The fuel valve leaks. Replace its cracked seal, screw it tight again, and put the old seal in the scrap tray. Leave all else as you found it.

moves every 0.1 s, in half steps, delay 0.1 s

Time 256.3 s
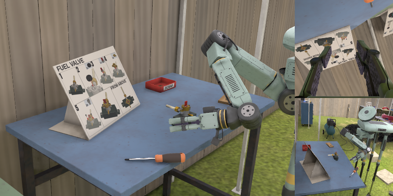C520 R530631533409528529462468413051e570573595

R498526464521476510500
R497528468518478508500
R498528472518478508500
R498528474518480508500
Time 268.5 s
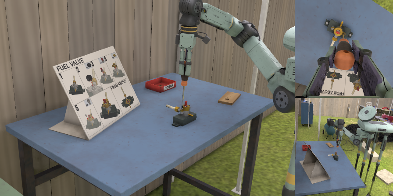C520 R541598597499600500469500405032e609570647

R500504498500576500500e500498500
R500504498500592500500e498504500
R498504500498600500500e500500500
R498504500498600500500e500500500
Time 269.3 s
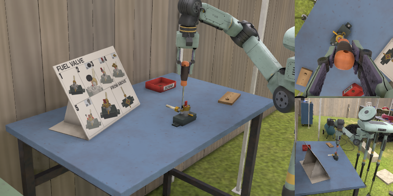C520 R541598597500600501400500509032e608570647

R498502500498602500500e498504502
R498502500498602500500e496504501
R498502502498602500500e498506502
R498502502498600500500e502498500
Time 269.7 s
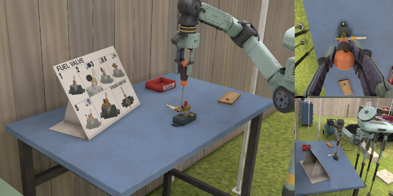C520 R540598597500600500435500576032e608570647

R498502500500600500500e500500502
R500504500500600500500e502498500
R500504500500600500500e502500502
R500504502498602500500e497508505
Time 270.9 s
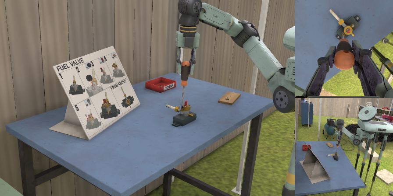C520 R541598598500600500600500500032e609570647

R502502498500574500500e519476492
R500500500500544500500
hold
R500498500500498500500
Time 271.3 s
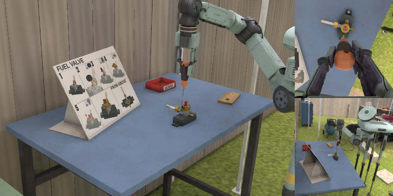C520 R541598597500600500589500454032e612566645

R500494500500490500500
R500492500500492500500
R500492500
R500492500
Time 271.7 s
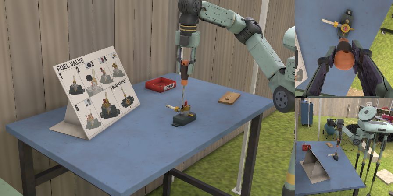C520 R541597597500600500591500458032e612566645

hold
hold
hold
R500500500500456500500e482526510
R500500500500414500500
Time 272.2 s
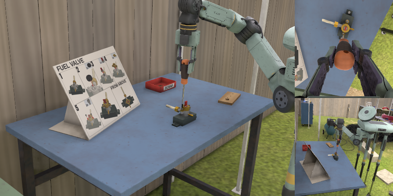C520 R541596597500600500591500458032e612566645

R498500502500400500500
R500500500500398500500
R500500500502396500500
R500502500502398500500e482520502
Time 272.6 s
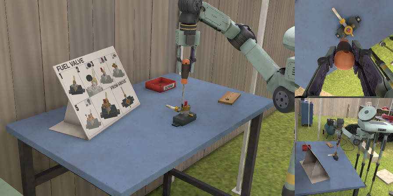C520 R541596597500600499596500528032e605575648

R500500500500400500500e496506501
R500500500500400500500e500500500
R498500500500400500500e500500500
R498500498500398500500e500500500
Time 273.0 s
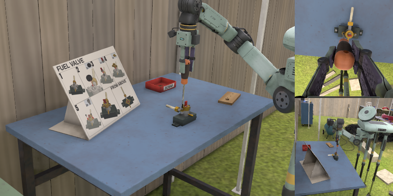C520 R541596598500600500550500587032e603577648

R500500498500398500500e500500500
R500500500500396500500e500500500
R500500500500398500500e500500500
R500500500500400500500e500500500
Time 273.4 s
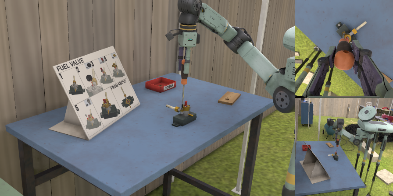C520 R541596597500600500474500596032e602577648

R500500498500398500500e500500500
R500500498500396500500e500500500
R500500498500398500500e500500500
R500500500500398500500e500500500
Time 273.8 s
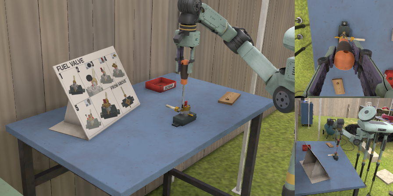C520 R541597597500600500414500551032e602578648

R500500500500398500500e500500500
R500500500500400500500e500500500
R500498500500398500500e500500500
R502498500500398500500e500500500
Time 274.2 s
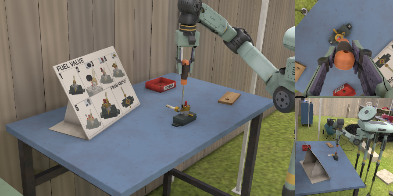C520 R541597597500600500403500476032e602578648

R502500500500398500500e502500500
R502500500500404500500e502500500
R500500500500432500500e500500500
R500502500500464500500
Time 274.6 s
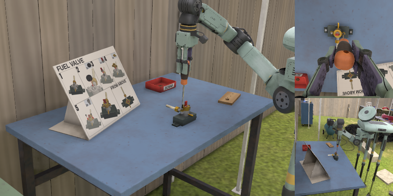C520 R541597597500600500447500415032e602578648

R500504500500484500500
R500506500
R500506500
R500504500500502500500
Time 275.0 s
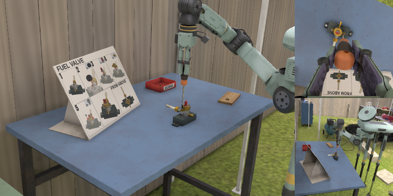C520 R541598597500600500462500407032e602579649

R500504500500512500500
R500504500500528500500
R500502500500558500500
R500502500500586500500e529462494
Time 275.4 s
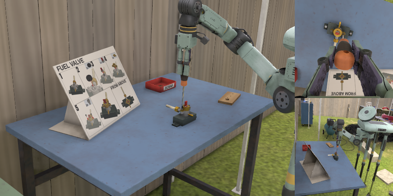C520 R541598597500600500453500412032e603578649

R500504500500596500500
R498504500500598500500e521472493
R498504500500600498500e511484494
R498502500500598498500e502498498
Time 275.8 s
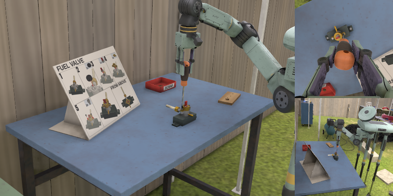C520 R541598597499600500407499463032e608570647

R500502500500600500500e495508503
R500502502500602500500e500502502
R500504502500602500500e500502502
R500504500500600500500e502498500
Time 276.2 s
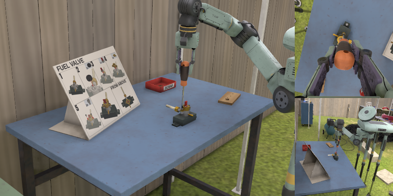C520 R541598597500600500407500538032e609570647

R500504500500602498500e500498500
R500504500500600498500e495508503
R500504500500600498500e498504500
R500502502500600498500e500500500
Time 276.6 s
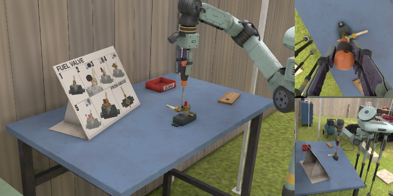C520 R541598597499600500459500591032e609570647

R500502500500602500500e500502502
R502504500500598500500e498504502
R502502500500598500500e498504502
R500504500498600498500e498504502
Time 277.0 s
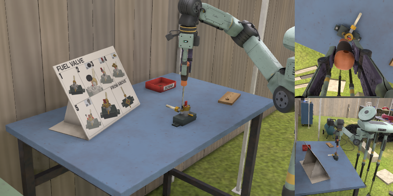C520 R541598597499600500533500594032e609570647

R500504500498602498500e504496499
R500504498500600500500e500500500
R500504498500598500500e495508503
R500504500498600500500e500502500
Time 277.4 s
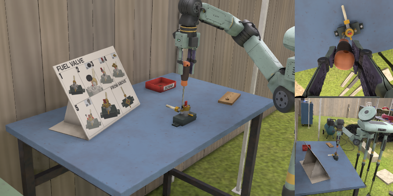C520 R541598597500600500589500545032e609570647

R500504500498600500500e504496499
R500504498500598500500e506492499
R500502498500572500500
R500502500498544500500
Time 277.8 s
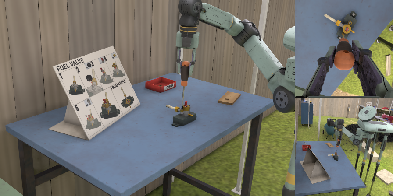C520 R541598597500600500596500472032e610569647

R500500500
R500498500500498500500
R500496500500490500500
R500492500500492500500
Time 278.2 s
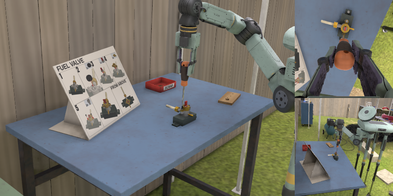C520 R541598597500600500589500455032e611567646

R500492500
R500492500
hold
hold
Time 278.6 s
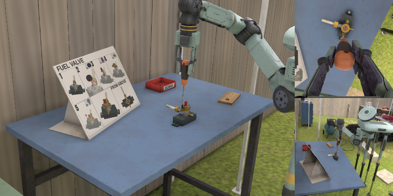C520 R541597597500600500591500458032e611567646

hold
R498500500500456500500
R498500500500414500500e468542513
R500500500500400500500
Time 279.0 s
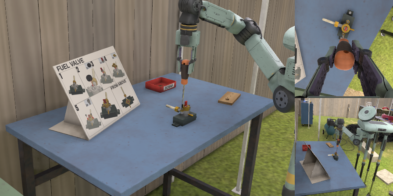C520 R541596597500600500596500471032e610568646

R500500500500400500500
R500500500502396500500
R498502500502396500500e484518501
R498500500500398500500e498502498
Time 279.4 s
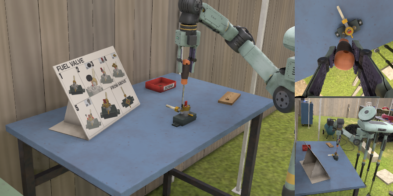C520 R541596597500600500589500545032e603577648

R500498500500398500500e502498500
R500500500500398500500e502498500
R500500498500400500500e500498500
R500500500500400500500e500500500
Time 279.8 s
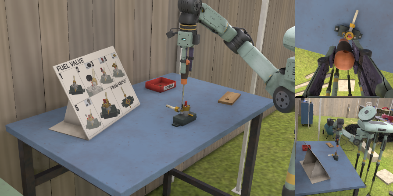C520 R541597597500600500531500595032e602578648

R500500500500398500500e500500500
R500500500500398500500e500500500
R500500498500400500500e500500500
R500500498500398500500e500500500
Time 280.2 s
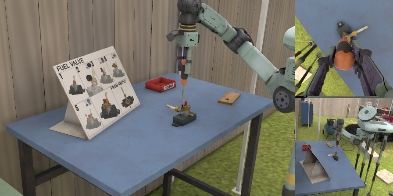C520 R541597597500600500456500590032e602578648

R500500500500398500500e500500500
R500500500500398500500e500500500
R500500500500396500500e500500500
R500500500500400500500e500500500
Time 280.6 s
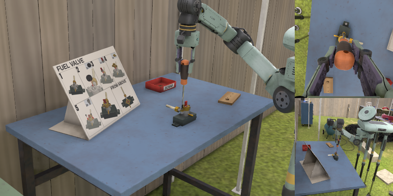C520 R541597597500600500406500533032e602578648

R500498500500398500500e500500500
R502498500500396500500e500500500
R502500498500396500500e502500500
R500500500500398500500e502500500
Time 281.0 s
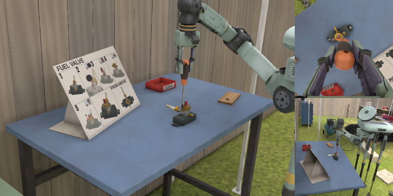C520 R541597597500600500410500457032e602578648

R500500500500404500500e500500500
R502500500500432500500e500502502
R500502500500464500500
R500504500500484500500
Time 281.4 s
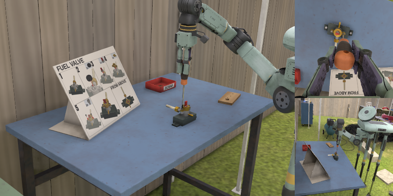C520 R541597597500600500455500411032e602578648

R500506500
R500506500
R500504500500502500500
R500504500500512500500
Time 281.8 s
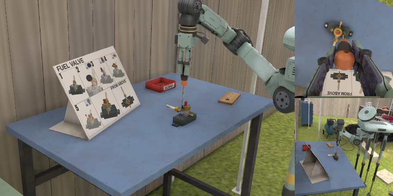C520 R541598597500600500462500408032e602579649

R500502500500528500500
R500502500500558500500e522474497
R500502500500584500500
R500502500500596500500
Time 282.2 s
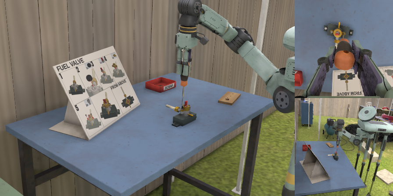C520 R541598597500600500441500419032e604576648

R500502500500602500500e521472493
R498502500500600500500e511484496
R498502500500600500500e504496499
R500502500500598500500e497506503
